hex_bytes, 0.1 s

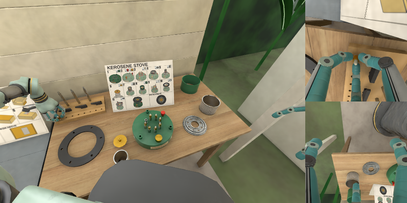R 462 342 187, 0 100 0, -98 0 21, 142, tips 0 -82 147, 71 41 147, -71 41 147. L -568 593 443, 0 100 0, -85 0 53, 15, tips 0 14 146, 14 -8 146, -14 -8 146. Base. Camera 640, 0 72 69, 100 0 0

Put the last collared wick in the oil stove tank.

8008008008008008000008008008008008008008008008008007FD804800800800F248007EC8007E780880180D809801800800800
